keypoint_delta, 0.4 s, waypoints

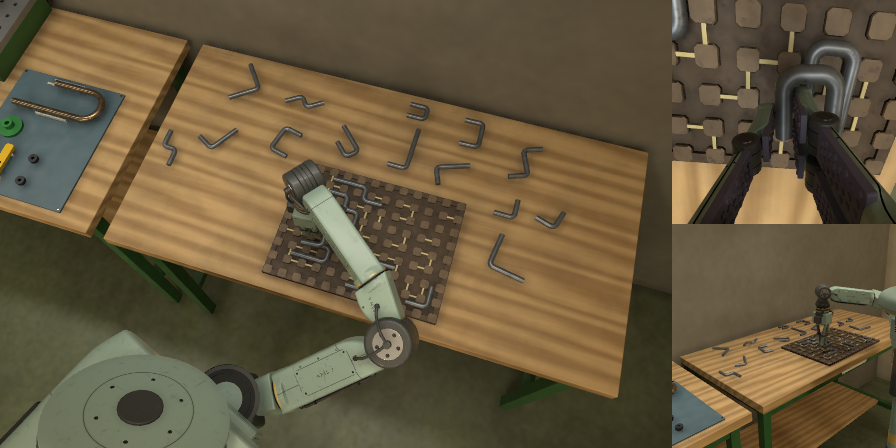R -98 1262 531, 0 100 1, -23 0 -97, 13. Base. Camera 1332, -3 92 39, 100 3 0

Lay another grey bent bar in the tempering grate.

R638502408498499487502499513
